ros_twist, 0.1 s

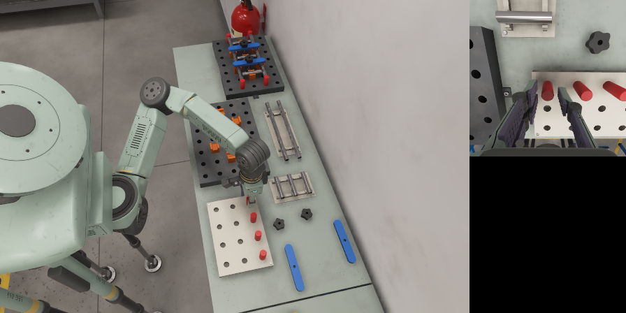R 600 10 62, 0 -1 -100, 0 -100 1, 33. Base. Camera 462 -431 1006, 11 54 -84, 98 -20 0

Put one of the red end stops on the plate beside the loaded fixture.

twist: {linear: {x: 0.003, y: -0.001, z: -0.017}, angular: {x: 0.00, y: 0.00, z: 0.00}}
gripper: {position: 0.033}
cmd_vel: {linear: {x: 0.000, y: 0.000}, angular: {z: 0.00}}
